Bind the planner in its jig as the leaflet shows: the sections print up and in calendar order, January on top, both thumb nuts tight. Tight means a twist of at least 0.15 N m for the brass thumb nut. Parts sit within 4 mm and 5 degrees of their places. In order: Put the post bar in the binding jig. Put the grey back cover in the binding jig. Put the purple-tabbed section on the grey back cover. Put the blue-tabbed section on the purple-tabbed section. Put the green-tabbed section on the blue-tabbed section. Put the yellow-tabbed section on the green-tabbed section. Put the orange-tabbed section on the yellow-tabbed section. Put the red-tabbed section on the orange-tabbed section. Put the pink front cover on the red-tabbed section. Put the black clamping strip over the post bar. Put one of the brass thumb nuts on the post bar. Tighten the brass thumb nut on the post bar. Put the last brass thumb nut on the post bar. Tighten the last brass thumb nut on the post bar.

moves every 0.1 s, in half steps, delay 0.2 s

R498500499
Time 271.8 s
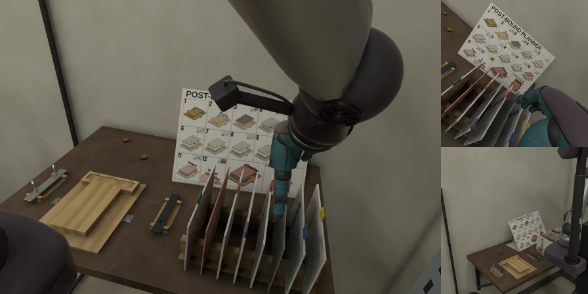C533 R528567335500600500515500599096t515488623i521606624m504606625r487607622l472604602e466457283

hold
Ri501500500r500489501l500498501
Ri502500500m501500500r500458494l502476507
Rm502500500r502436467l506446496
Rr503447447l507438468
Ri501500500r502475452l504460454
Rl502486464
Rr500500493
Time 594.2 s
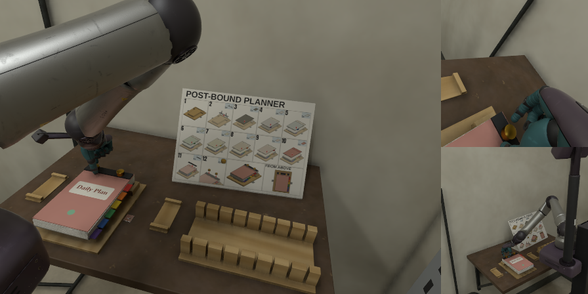C533 R418627418498600507464493593018t515523624i515571625m506543574r490540566l478539560e483515354

R498498499499462502500
hold
hold
hold
hold
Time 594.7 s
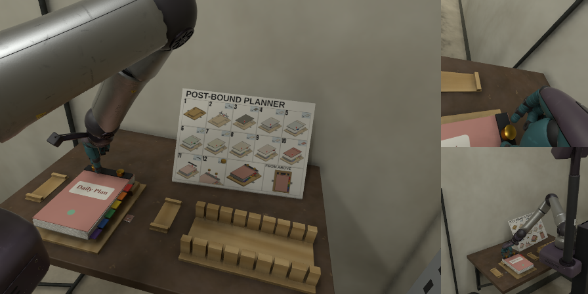C533 R417627418496600505441493580018t515524624i515570625m506544574r490540566l478539560e481511354

R501498498
hold
R502500496503500499500
R502502496t500504500i500496500
R502502496
Rt500504500i500496500
Rt500504500i500495500
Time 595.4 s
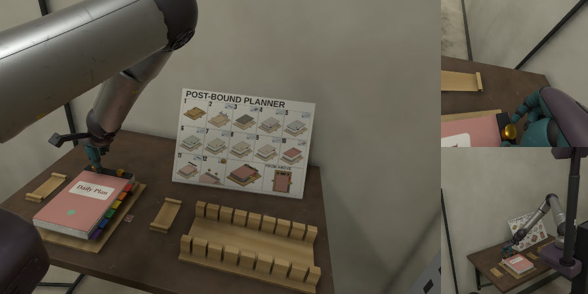C533 R418627418496600506440493580014t515526624i515568625m506544574r490540566l478539560e482512354

hold
Rt500504500i500495500
Rt500504500i499500500
Rt500501500
Rt500504499i501494498m500500499r500500499l501500499
Rt500508498i502488497m500500497r500500497l501500497
Rt501512496i503485495
Ri502486496m500500497r500500497
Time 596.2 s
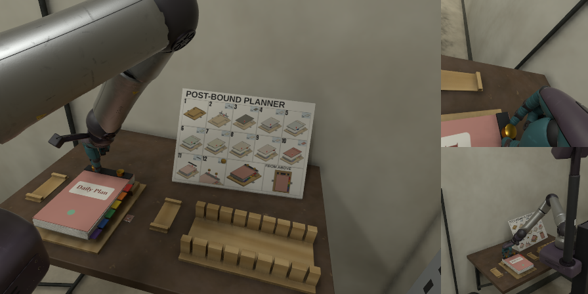C533 R418627418496600506440493580008t516530624i515564625m506544573r490540565l479539559e482512354

Rt501512496i502486496m500500497r500500497l500500498
Rm500500497r500500497l500500498
Rm500500497r500500497l501500498
Rm500500497r500500497l501501498
hold
Rm500500497r500501497l500500498
Rm500500497l500500498
hold
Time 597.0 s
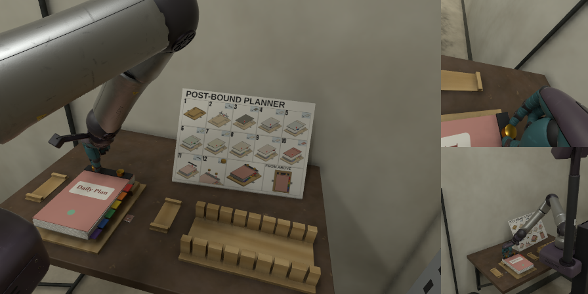C533 R418627418496600506440493580007t516531624i516563626m507544566r491540559l479540554e482512354

R502500496m500501498r499501499l500501499
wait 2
Rt501515496i503482494r500502499l500501499
Rt503526490i505472488m500500501r500501500l500501500
Rt504534484i507464481r500501500
R502500496500502500500t504534484m500500499
R502500496500516500500i508464481m500500499r500501499l500500499
R501500498500530500500e513516495
R501498498500542500500
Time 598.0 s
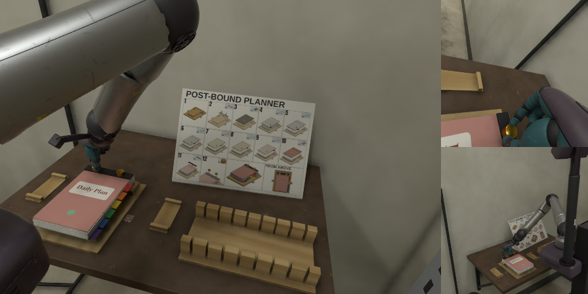C533 R418627418496600506442493581006t516533624i515562625m507545563r490543557l478542552e482513354

R503498499500548500500
R503500499500550500500
R501500498500546500500t506531486i507466483
R502500496500534500500
Rt508534484i507464481
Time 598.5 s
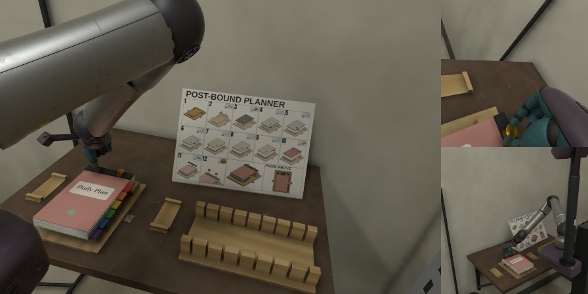C533 R418627418497600507465493593006t513533623i515562625m507545563r490543556l478542551e484517353

Rt509534484i507464481
Rt510534484
hold
hold
R501498498501514498500
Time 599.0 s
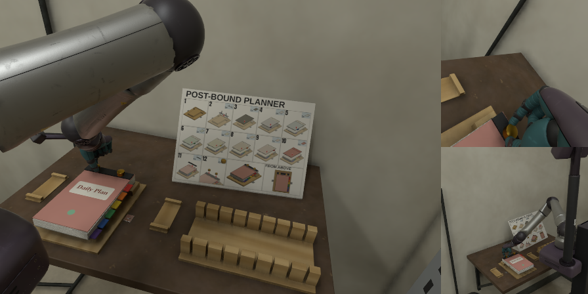C533 R418627418498600507476493597005t511533623i516562625m507545563r490543556l478542551e484519354

R501498498501526498500e496518509
R501500498500526500500t511534484
hold
Rt514534484
hold
hold
